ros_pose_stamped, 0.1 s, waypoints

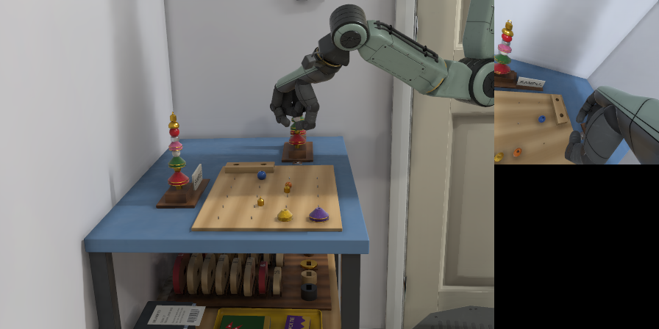R 512 141 878, 6 -5 -100, 82 -56 8, 10, tips 23 35 128, 24 75 130, 8 52 89, -13 48 79. Base. Camera 276 1308 1155, 27 -92 -29, -96 -27 -4
pose: {position: {x: 0.5116, y: 0.1408, z: 0.8776}, orientation: {x: 0.884, y: 0.465, z: 0.016, w: 0.036}}
gripper: {position: 0.0096}
thumb: {thumb_x: 0.0225, thumb_y: 0.0350, thumb_z: 0.1282}
index: {index_x: 0.0236, index_y: 0.0753, index_z: 0.1300}
middle: {middle_x: 0.0076, middle_y: 0.0521, middle_z: 0.0886}
ring: {ring_x: -0.0135, ring_y: 0.0485, ring_z: 0.0790}
base: {forward: 0.0000, left: 0.0000, turn_left: 0.000}

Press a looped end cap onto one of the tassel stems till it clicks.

pose: {position: {x: 0.5008, y: 0.2236, z: 0.8367}, orientation: {x: 0.889, y: 0.457, z: 0.018, w: 0.032}}
gripper: {position: 0.0090}
thumb: {thumb_x: 0.0225, thumb_y: 0.0368, thumb_z: 0.1283}
index: {index_x: 0.0237, index_y: 0.0770, index_z: 0.1310}
middle: {middle_x: 0.0074, middle_y: 0.0524, middle_z: 0.0891}
ring: {ring_x: -0.0132, ring_y: 0.0484, ring_z: 0.0794}
base: {forward: -0.0009, left: 0.0000, turn_left: 0.000}
